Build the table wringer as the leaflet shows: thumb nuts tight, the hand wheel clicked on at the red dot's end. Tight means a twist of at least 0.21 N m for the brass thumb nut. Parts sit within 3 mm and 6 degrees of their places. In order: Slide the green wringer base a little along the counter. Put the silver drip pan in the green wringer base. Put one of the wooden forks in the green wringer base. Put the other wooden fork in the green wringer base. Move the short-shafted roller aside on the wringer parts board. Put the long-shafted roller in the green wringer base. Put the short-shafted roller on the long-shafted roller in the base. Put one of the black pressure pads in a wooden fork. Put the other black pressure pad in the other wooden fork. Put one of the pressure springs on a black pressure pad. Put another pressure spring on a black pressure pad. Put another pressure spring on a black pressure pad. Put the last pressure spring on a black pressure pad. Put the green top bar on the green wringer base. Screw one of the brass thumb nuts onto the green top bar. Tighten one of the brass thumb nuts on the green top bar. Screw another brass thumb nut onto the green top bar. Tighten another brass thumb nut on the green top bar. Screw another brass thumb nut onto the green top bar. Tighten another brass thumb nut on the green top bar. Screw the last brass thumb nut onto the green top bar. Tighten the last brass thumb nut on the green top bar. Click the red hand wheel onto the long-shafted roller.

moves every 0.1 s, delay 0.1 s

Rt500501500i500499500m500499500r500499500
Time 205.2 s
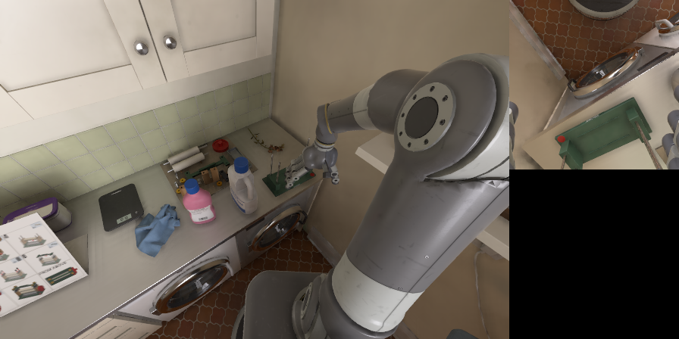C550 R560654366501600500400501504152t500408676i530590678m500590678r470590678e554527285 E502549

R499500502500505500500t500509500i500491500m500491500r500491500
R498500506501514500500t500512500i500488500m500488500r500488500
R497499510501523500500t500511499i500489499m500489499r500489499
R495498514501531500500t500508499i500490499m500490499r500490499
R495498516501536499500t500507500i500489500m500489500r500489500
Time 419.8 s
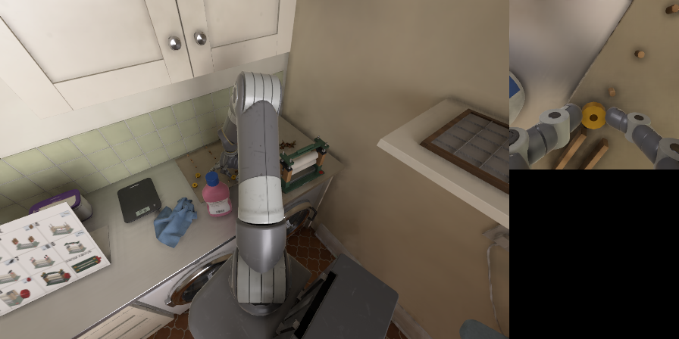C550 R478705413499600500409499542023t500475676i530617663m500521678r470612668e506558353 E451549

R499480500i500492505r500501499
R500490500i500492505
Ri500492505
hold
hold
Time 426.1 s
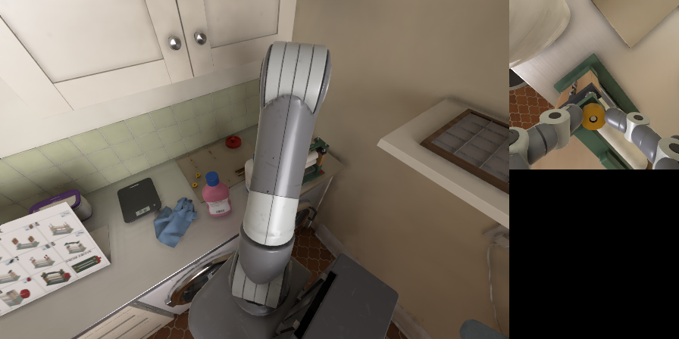C550 R538661414502600506535494594022t500476675i530596676m500521678r470595676e518537328 E451549

R501500500501546499500
R501501500501547499500e487503507
R501501500500550499500
R501500500500551499500
R500500501500552499500
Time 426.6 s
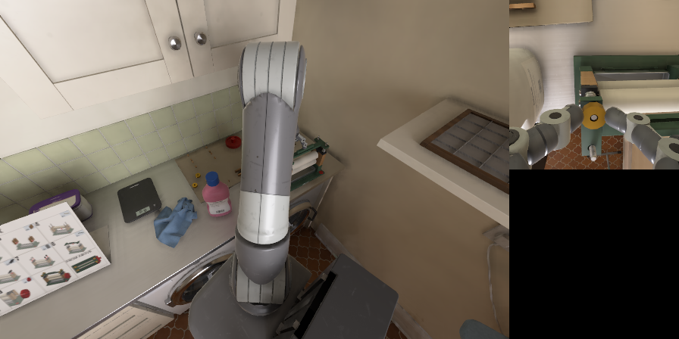C550 R537661415508600503595491529021t500477675i530595676m500521678r470595676e509539332 E451549

R501500500500554500500
R501500500501555502500
R502500499502556503500e495506508
R502500499503556503500
R501500498504553503500
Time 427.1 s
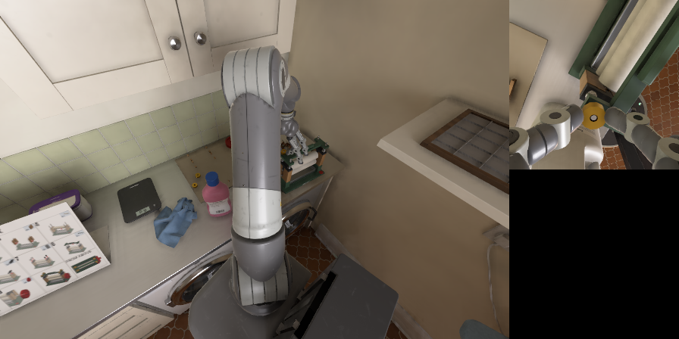C550 R538661415504600497572495430021t500476675i530595676m500520678r470595676e504542337 E451549

R501500498503544502500
R500500499501531500500
R500500500500515500500
R500500500500504500500
hold
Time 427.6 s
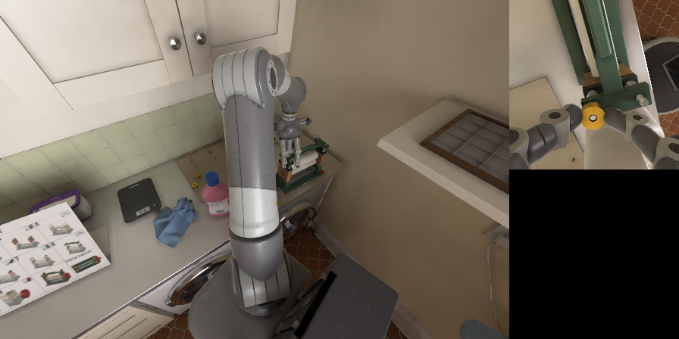C550 R538661415500600499520499402021t500476675i530595676m500520677r470595676e501543338 E451549

hold
R499499500500498500500t500506498m500492497
R498497500500495500500t500501500m500498500
R498496500500487500500t500499500m500501500
R498495500500477500500t500498500m500502500
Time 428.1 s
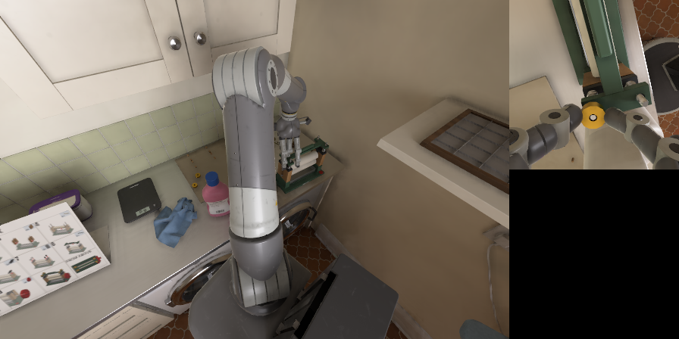C550 R537661415501600498526498403023t500475676i530595676m500521678r470595676e501543337 E451549

R499496500500464500500t500496500m500502499
R500498500500454500500m500502500e515494493
R501500500500450500500t500498500m500502500
R501500500500450501500i500512494m500503500r500512494
R499500499500450501500i500519489r500520489
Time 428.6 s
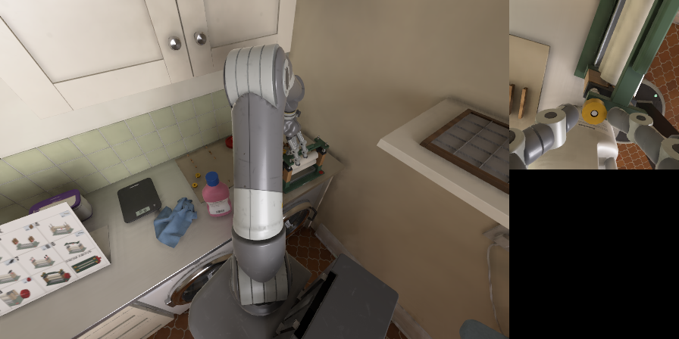C550 R537659415502600499587498450030t500472676i530596676m500524678r470595676e508540334 E451549

R500500499500450500500t500499500i500522486m500502500r500520488
R500499499500450500500i500516489r500516489
R500499500500450500500i500511491r500511491
R500500500500450500500i500506495r500507494
R500500499500450501500i500504497r500503497
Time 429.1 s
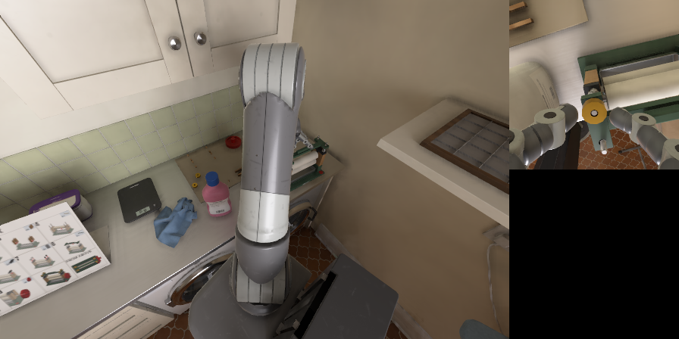C550 R537659414502600501590498544032t500471676i530621660m500526678r470621660e514538331 E451549

R501500499500450500500r500505496
R501500500500450500500e516500496
R500500500499450500500
R501500500499450500500i500501499r500501499
R500500500500450500500
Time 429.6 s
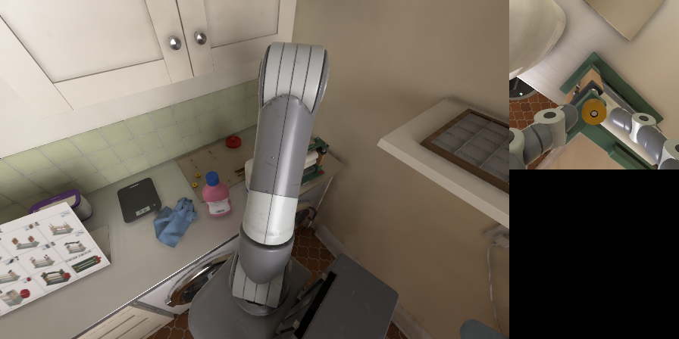C550 R538659414500600501513499599033t500471676i530623658m500527678r470625657e522538329 E451549

R500500500500450501500i500502498
R500500500500450500500
R501500500500451500500
R500502500500458500500
R500504500500467500500i500503497
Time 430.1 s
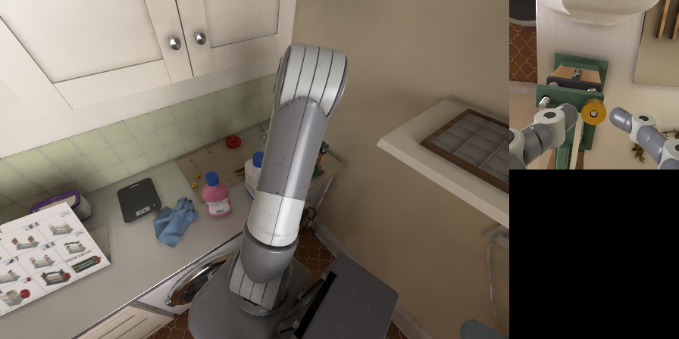C550 R539659414499600501427499568033t500471676i530623659m500527678r470625657e528539328 E451549

R500504500499477500500
R500503500500486500500
R500502500500493500500
R500501499500497500500
hold
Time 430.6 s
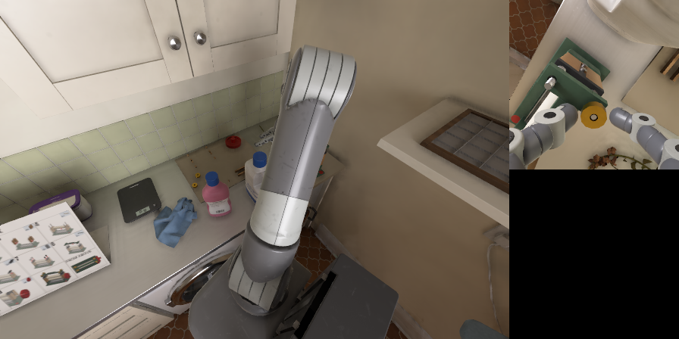C550 R539661415499600500409499540033t500471676i530622659m500527678r470625657e530540329 E451549

hold
R500500500
hold
Rt500504500i500502498m500496500
R500500500500501500500t500508500m500493500e504500500
R500500500500503500500t500503499i500502498m500495499r500498501
R500500500500505500500t500502500i500503497m500498500r500499500
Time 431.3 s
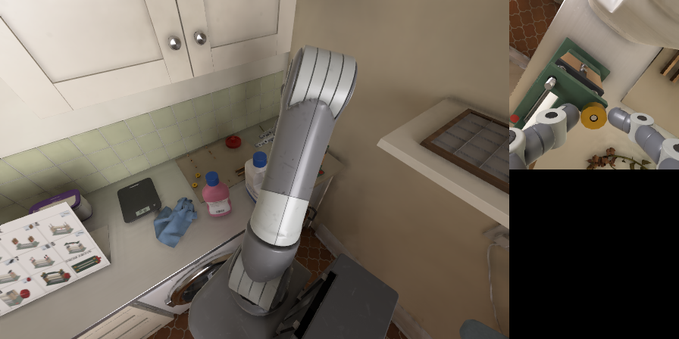C550 R539662415499600500409499541025t500475676i530622660m500523678r470625657e531540329 E451549

R500500500500509500500t500503499i500502498m500495498r500499501
R500500500500517500500t500507498i500499500m500489497r500496503
R500500499500526500500t500510496i500495504m500484494r500493506
R500500499500538500500i500493505r500492506
R500499500500547500500t500509497i500495504m500485495r500492506
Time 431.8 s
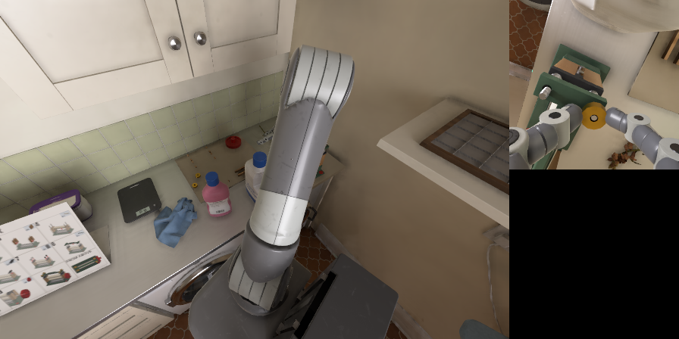C550 R539662414499600500429499570021t500477675i530615665m500521677r470619662e528539329 E451549

R500499500500550500500i500497502r500492505
R499499499501550500500i500499500r500492505
R499500499503548500500i500499501r500492505
R499500499505547499500i500496502r500492505
R499500499505546498500i500494503r500493504
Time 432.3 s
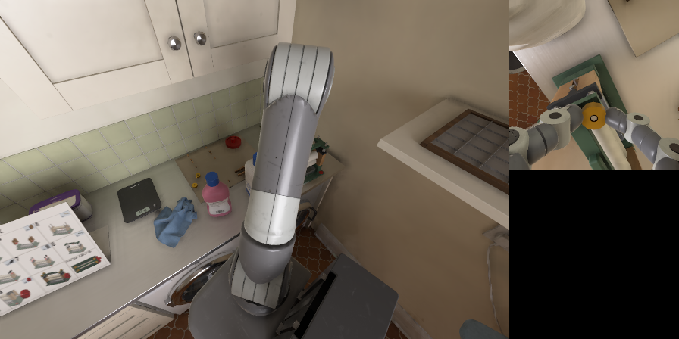C550 R538662414500600504515496599021t500477675i530609669m500521677r470607670e519537329 E451549

R499500499503544498500i500496502r500492504e487498498
R499500500502544499500i500495503r500493504
R500500500501547499500i500494503m500484494r500494503
R499500500501548499500
R499500500500549500500
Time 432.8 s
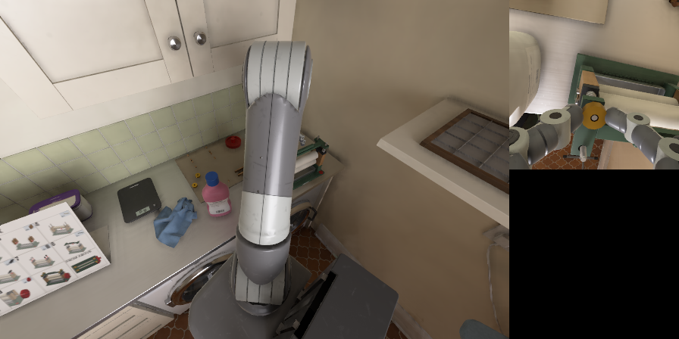C550 R537662414508600505586491550021t500477675i530599674m500521678r470596675e511538330 E451549

R500500500500550500500i500497501
R500500501500551499500
R500500500500551500500
R501500500501550502500
R501499500503550503500e496504505
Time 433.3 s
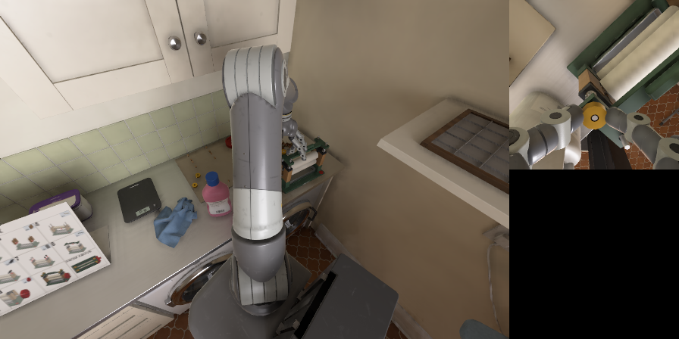C550 R537662415507600497590492456021t500477675i530595676m500521678r470595676e504542337 E451549

R501499499504551503500
R500499499504547503500
R500499500502539501500
R500499500501527500500
R500499500500513500500
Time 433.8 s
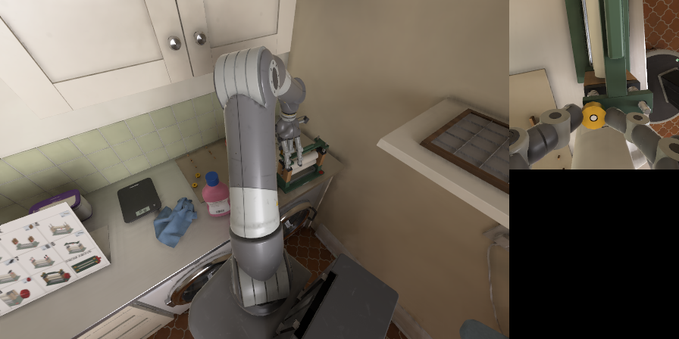C550 R537662415501600499526499403021t500477675i530595676m500520677r470595676e500543338 E451549

hold
hold
hold
hold
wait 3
R500497500500498500500t500505498i500499500m500492497
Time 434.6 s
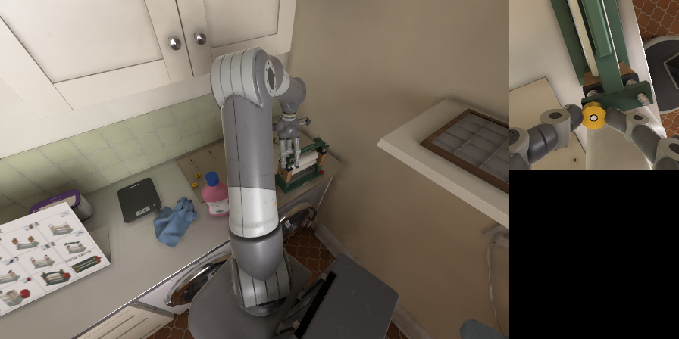C550 R538662415501600499519498402021t500476675i530595676m500520677r470595676e500543338 E451549

R500496500500495500500t500501500i500499500m500499500
R500495500500487500500t500499500i500501500m500501500
R500494499500477500500t500497500i500501500m500502500
R499496499500464500500t500496500m500503500
R500499499500454500500
